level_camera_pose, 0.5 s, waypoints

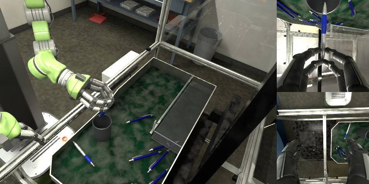R -250 485 226, 0 100 0, 54 0 84, 126, tips 18 -74 147, 18 74 147, -18 74 147, -18 -74 147. L -47 537 477, 90 31 -29, 31 0 95, 7, tips 18 12 146, 18 -11 146, -18 -5 145, -18 5 145. Camera 1593, 8 71 70, 99 -11 0
R437621306500600500554500584126t500500500i500500500m500500500r500500500 L488634369590531471531500595007t500500500i500500500m500500500r500500500

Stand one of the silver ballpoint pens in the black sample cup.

L487640370590531471531500595000t500494497i500510496m500506497r500494497
